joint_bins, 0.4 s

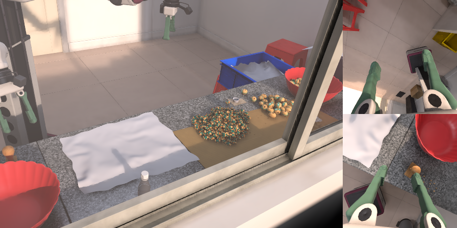R joints -32 57 124 26 -63 58, 291 -489 869, 39 -23 -89, -52 -86 0, 60. L joints 53 7 64 12 -115 14, 562 212 945, 0 0 -100, 0 -100 0, 100. Torso joints 789. Camera 845 -1125 1433, -15 82 -56, 97 23 8

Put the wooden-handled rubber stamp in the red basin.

112 148 118 126 141 172 153 128 128 128 128 128 128 255 128
